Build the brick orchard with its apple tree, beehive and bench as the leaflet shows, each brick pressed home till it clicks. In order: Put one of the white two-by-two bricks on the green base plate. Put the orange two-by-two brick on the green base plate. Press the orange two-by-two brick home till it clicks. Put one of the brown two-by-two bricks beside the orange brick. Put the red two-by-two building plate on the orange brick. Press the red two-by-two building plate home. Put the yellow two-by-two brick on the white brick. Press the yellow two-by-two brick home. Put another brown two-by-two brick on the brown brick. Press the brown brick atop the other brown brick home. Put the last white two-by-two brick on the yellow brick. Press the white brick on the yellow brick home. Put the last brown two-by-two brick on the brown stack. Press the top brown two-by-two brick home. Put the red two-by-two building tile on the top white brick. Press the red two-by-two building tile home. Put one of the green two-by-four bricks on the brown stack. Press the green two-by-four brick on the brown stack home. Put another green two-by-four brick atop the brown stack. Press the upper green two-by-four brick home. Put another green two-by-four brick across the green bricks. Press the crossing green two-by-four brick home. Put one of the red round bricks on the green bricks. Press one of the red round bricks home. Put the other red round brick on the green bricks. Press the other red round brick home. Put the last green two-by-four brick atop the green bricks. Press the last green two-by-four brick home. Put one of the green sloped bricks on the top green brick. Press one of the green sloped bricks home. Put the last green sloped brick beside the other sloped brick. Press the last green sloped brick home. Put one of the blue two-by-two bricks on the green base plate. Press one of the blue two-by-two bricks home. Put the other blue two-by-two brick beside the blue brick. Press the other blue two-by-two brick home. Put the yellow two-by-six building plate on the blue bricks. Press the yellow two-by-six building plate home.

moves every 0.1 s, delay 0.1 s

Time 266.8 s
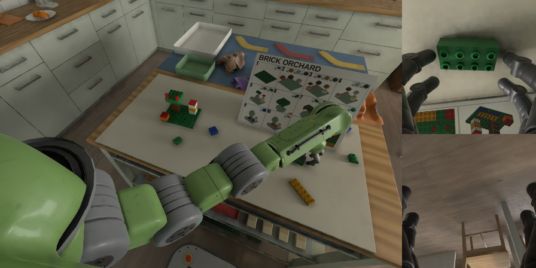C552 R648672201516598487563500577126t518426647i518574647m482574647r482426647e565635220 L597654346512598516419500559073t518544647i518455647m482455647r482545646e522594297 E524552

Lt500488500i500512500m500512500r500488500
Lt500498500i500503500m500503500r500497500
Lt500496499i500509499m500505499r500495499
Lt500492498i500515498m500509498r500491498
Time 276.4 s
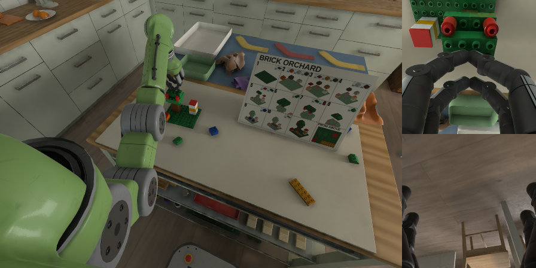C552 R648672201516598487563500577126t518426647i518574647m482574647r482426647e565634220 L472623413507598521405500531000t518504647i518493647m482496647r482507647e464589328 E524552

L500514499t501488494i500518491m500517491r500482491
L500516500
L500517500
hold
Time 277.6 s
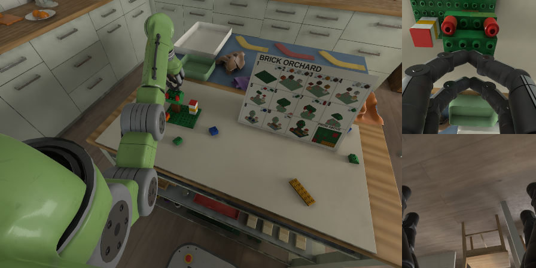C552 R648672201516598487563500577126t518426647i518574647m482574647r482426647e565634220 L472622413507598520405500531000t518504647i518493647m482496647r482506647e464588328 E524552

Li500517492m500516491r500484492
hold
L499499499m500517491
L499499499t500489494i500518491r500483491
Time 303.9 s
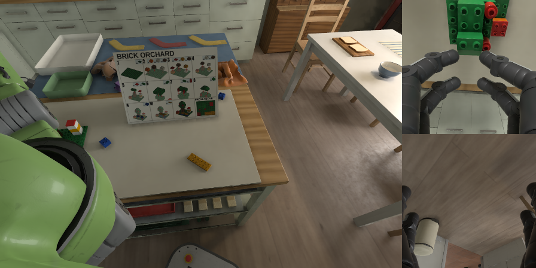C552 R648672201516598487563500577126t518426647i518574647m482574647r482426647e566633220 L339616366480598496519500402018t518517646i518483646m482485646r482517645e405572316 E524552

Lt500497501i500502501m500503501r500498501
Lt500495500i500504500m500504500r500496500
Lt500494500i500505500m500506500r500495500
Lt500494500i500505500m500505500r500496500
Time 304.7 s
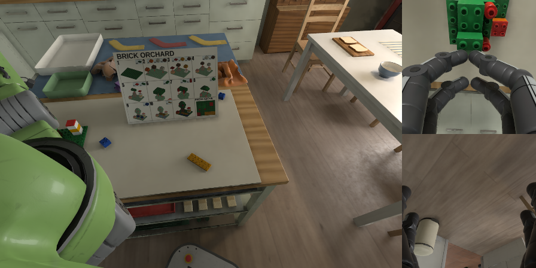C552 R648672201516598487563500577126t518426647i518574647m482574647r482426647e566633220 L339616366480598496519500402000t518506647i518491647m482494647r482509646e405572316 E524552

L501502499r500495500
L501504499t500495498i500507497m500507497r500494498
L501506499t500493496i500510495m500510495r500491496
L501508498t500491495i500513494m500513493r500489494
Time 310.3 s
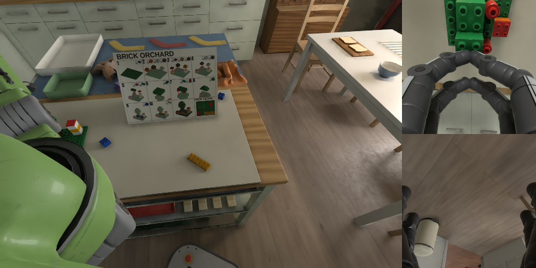C552 R648672201516598487563500577126t518426647i518574647m482574647r482426647e565633220 L338619366479598497519501402000t518506646i518495646m482496646r482506646e405574316 E524552

L500499499
L499494499
L500490499
L501491498t500490495i500515492m500514493r500485493
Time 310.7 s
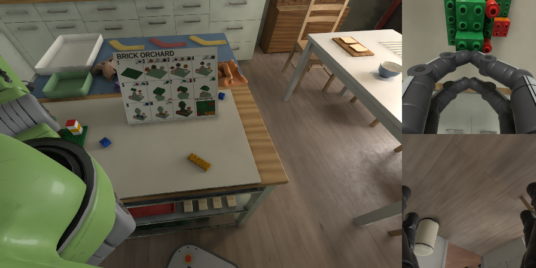C552 R648671201516598487563500577126t518426647i518574647m482574647r482426647e566633220 L338618365479598496519500402000t518506646i518495646m482496646r482506646e405572315 E524552

L501495498t500489495i500516492m500516492r500484492
hold
hold
hold
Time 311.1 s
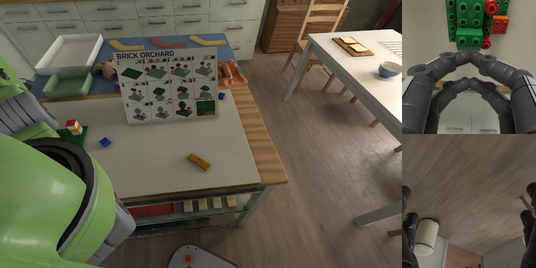C552 R648672201516598487563500577126t518426647i518574647m482574647r482426647e566633220 L338616365479598496519500402000t518506646i518495646m482496646r482506646e405572315 E524552

hold
L501494498500501500500
L502489495
L506486485500503499500t500497497i500506495m500506496r500493496
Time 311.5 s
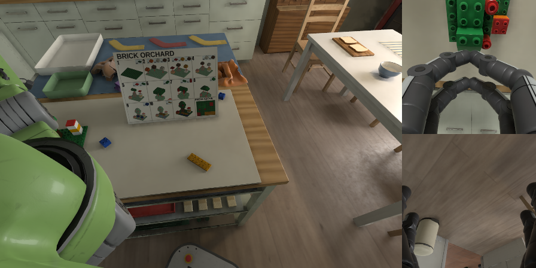C552 R648672201516598487563500577126t518426647i518574647m482574647r482426647e566633220 L338615365479598496518500402000t518506646i518495646m482496646r482506646e405571315 E524552

L512489473500506498500t500512500i500489500m500488500r500510500
Re500499500 L521499462500510497500t500522501i500476501m500476501r500522501e514525473
L529512456500513495500t500521501i500476501m500476501r500523501
L535526458500514494500r500516501
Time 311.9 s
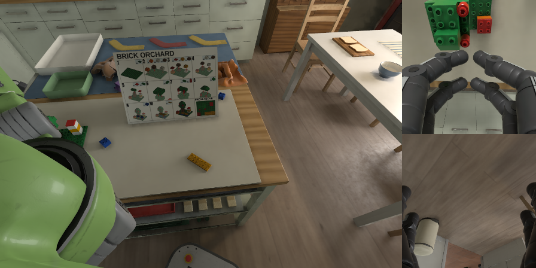C552 R648671201516598487563500577126t518426647i518574647m482574647r482426647e566633220 L344613353481598499508501400025t518522647i518481647m482481646r482519646e412580304 E524552

L538536464499514494500t500505500i500493500
L537544469498514494500
L534547472498513494500
L528546474498511494500
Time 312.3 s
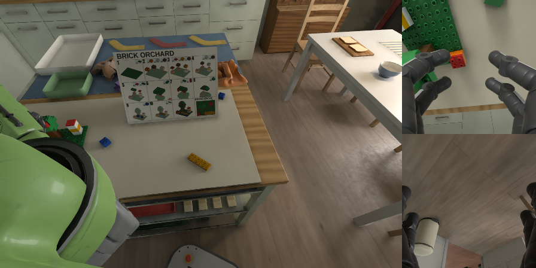C552 R648671201516598487563500577126t518426647i518574647m482574647r482426647e566633220 L359629339488599502487501401044t518530647i518470647m482470646r482530647e424596291 E524552

L522542476498509495500
L514532482499507496500
L508521489499504497500
Le502509498
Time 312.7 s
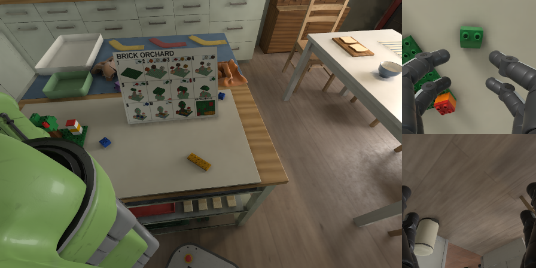C552 R648672201516598487563500577126t518426647i518574647m482574647r482426647e566633220 L368644331494600502475500403044t518530647i518470647m482470646r482530647e430605285 E524552

L501503499
hold
hold
hold
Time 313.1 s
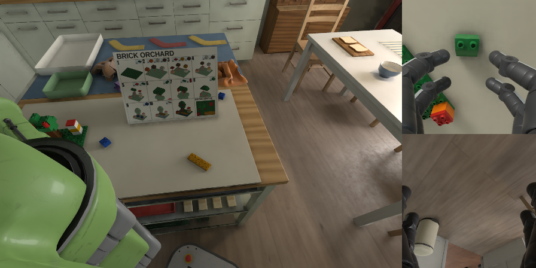C552 R648671201516598487563500577126t518426647i518574647m482574647r482426647e566633220 L368646330495600501475500403044t518530647i518470647m482470646r482530647e430606285 E524552

L500499499
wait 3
L500505500
L500511501
L500515502
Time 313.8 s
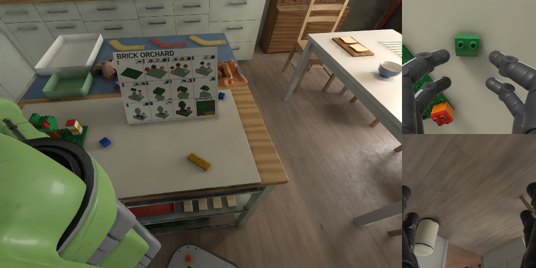C552 R648672201516598487563500577126t518426647i518574647m482574647r482426647e566633220 L368647331495600501475500403044t518530647i518470647m482470646r482530647e430607285 E524552

L500516501
L500514500
L500510500
hold
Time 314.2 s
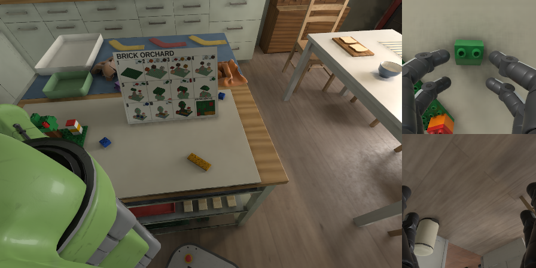C552 R648671201516598487563500577126t518426647i518574647m482574647r482426647e566633220 L368653331495600501475500403044t518530647i518470647m482470646r482530647e430610285 E524552

hold
L500499499
Lt500494500i500506500m500505500r500494500
Lt500488500i500512500m500511500r500488500
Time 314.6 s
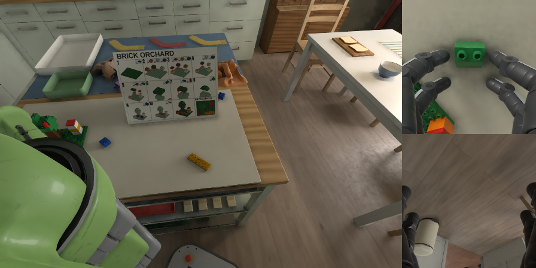C552 R648672201516598487563500577126t518426647i518574647m482574647r482426647e566633220 L368654331495600501475500403042t518529647i518471647m482471646r482529647e430610285 E524552

Lt500487500i500512500m500512500r500488500
Lt500494500i500506500m500511500r500494500
Lt500500499i500500499m500505500r500494500
Lt500496498i500505498m500501499r500498499
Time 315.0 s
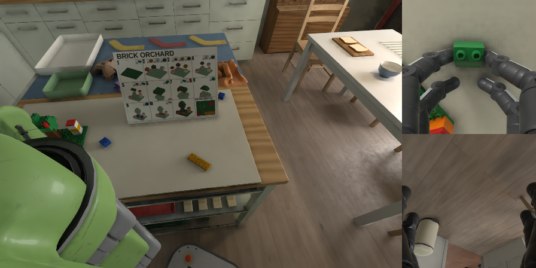C552 R648672201516598487563500577126t518426647i518574647m482574647r482426647e566633220 L368654331495600501475500403029t518521648i518477648m482483647r482518647e430610285 E524552

Lt500492498i500511497m500504498r500493498
Lt500488497i500516496m500509497r500490496
Lt500487496i500518494m500511496r500489495
Lm500508497r500492497
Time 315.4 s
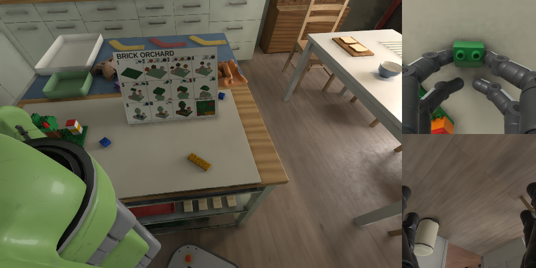C552 R648671201516598487563500577126t518426647i518574647m482574647r482426647e566633220 L368654331495600501475500403027t518520647i518477647m482488644r482510644e430610285 E524552

hold
Lr500498500
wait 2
L500494499501501500500
L500487500501503500500
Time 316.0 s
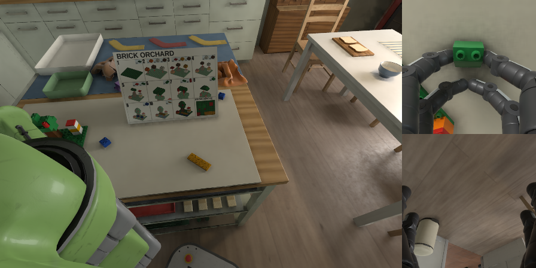C552 R648671201516598487563500577126t518426647i518574647m482574647r482426647e566633220 L368653331495600502474500403027t518520647i518477647m482492643r482506643e430610285 E524552

L499478502500510500500
L497471505500518500500
L495468509500528500500
L493468513500534500500e486478511
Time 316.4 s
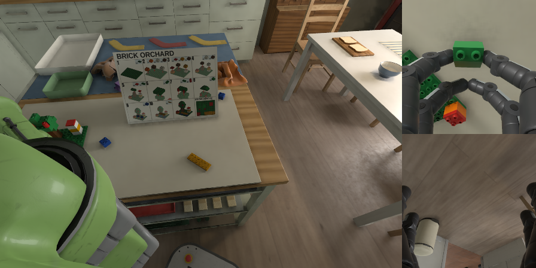C552 R648672201516598487563500577126t518426647i518574647m482574647r482426647e566633220 L367642334495600503451500413027t518520647i518478647m482492643r482506643e428604287 E524552

Re499498500 L492470515500537499500e486472512
L492472517500538500500
L492473518500538500500
L492473519500538500500
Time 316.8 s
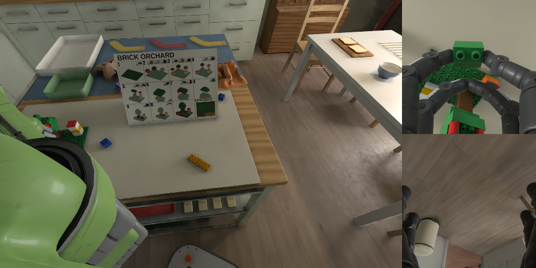C552 R648673201516598487563500577126t518426647i518574647m482574647r482426647e566634220 L363632341498600505412501452027t518520647i518478647m482492643r482506643e421595293 E524552

L493474519501538500500
L494476520501538500500
L494477521501538501500
L495477522501537501500
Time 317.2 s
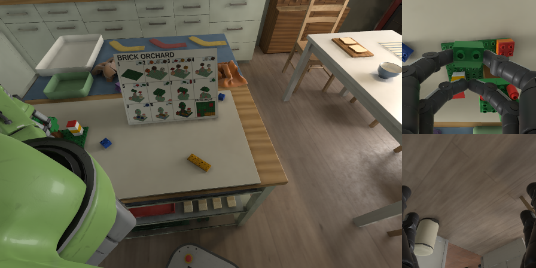C552 R648673201516598487563500577126t518426647i518574647m482574647r482426647e566634220 L361622350502600505400501506027t518520647i518478647m482492643r482506643e415587300 E524552

L496479522500537501500
L497480522500538500500
L499483523501538500500
L500484523501538501500
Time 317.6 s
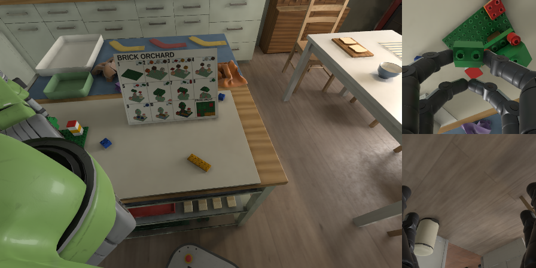C552 R648673201516598487563500577126t518426647i518574647m482574647r482426647e566634220 L359615358504600503415502553027t518520647i518478647m482492643r482506643e410580307 E524552

L504488522501538501500
L507492521501537501500
L507502516501535501500
L504511511501531501500
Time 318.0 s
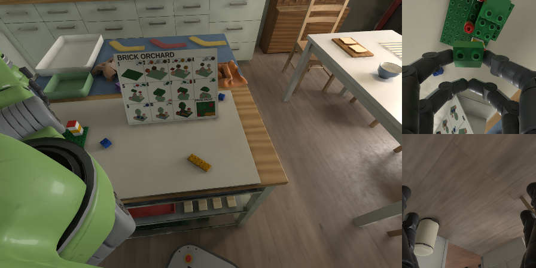C552 R648673201516598487563500577126t518426647i518574647m482574647r482426647e566634220 L361611369505600501461501592027t518520647i518478647m482492643r482506643e408575316 E524552

L494521503501521500500
L484525498501511500500
L483520495
L488512496500501501500
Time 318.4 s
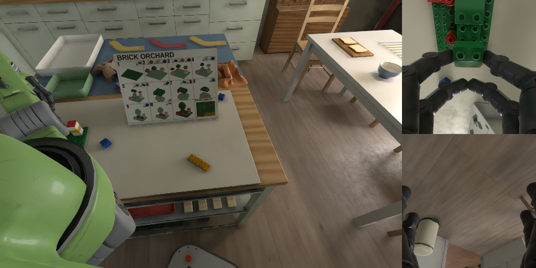C552 R648673201516598487563500577126t518426647i518574647m482574647r482426647e566634220 L357621369506600500481501598027t518520647i518478647m482492643r482506643e405582317 E524552

L495505497
hold
hold
hold
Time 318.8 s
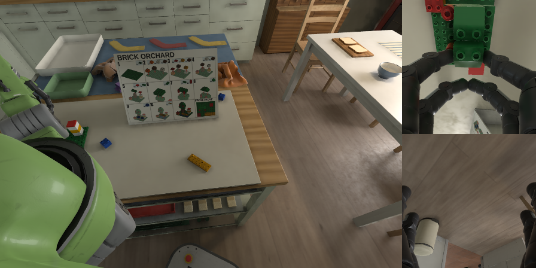C552 R648673201516598487563500577126t518426647i518574647m482574647r482426647e566634220 L355622369505600500481501598027t518520647i518478647m482492643r482506643e404583317 E524552

L499501499501500500500
L498502498502500500500
L498501498
L499501498
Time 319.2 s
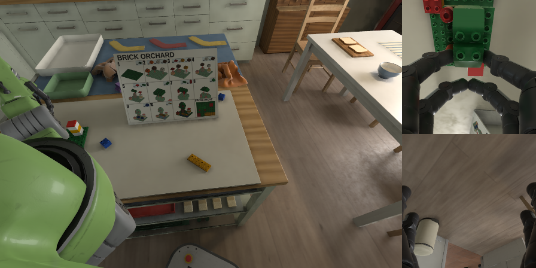C552 R648673201516598487563500577126t518426647i518574647m482574647r482426647e566634220 L355623369505600501481500598027t518520647i518478647m482492643r482506643e404584317 E524552

hold
L501501498
L501502499
L500503499
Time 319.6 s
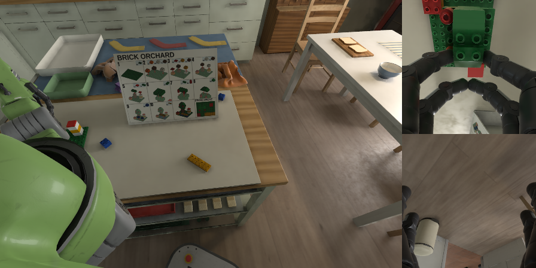C552 R648673201516598487563500577126t518426647i518574647m482574647r482426647e566634220 L354624369505600502481499598027t518520647i518478647m482492643r482506643e404585317 E524552

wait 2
Lt500491497i500513496m500501499r500499499
Lt500497499i500504499m500501500r500499500
Lt500501500i500499500m500499500r500501500
Lt500501500i500499500m500499500r500502500
Lt500502500i500499500m500498500r500502500
Lt500502500i500498500m500497500r500503500
